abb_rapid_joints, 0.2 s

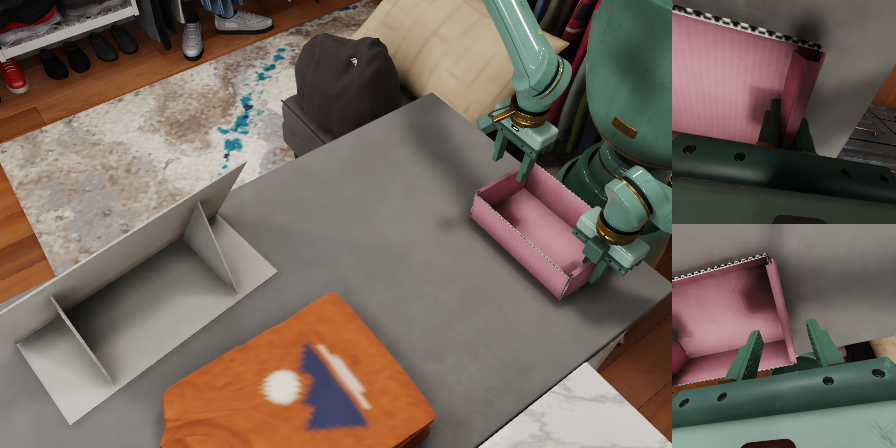R joints 118 13 -115 96 -98 81 53, 491 -17 109, 0 -2 -100, -1 -100 2, 53. L joints 60 37 -55 106 108 -132 -78, 492 211 22, 1 0 -100, 1 100 0, 10. Torso joints 258. Base. Camera 1216 447 925, -36 -51 -78, -82 57 0
T_ROB_R: MoveAbsJ [118.5,12.8,-115.0,95.6,-97.8,81.3,53.2], vmax, fine, tool0;
T_ROB_R: g_MoveTo 53.1;
T_ROB_L: MoveAbsJ [60.3,37.5,-55.2,106.1,107.9,-131.7,-77.9], vmax, fine, tool0;
T_ROB_L: g_MoveTo 10.3;
Set_torso [258.1];
Set_base [0.0,0.0,0.0];

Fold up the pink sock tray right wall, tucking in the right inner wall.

T_ROB_R: MoveAbsJ [120.3,13.9,-114.3,96.2,-96.7,82.8,51.8], vmax, fine, tool0;
T_ROB_R: g_MoveTo 58.1;
T_ROB_L: MoveAbsJ [60.0,38.0,-54.9,106.3,107.7,-131.4,-78.4], vmax, fine, tool0;
T_ROB_L: g_MoveTo 7.0;
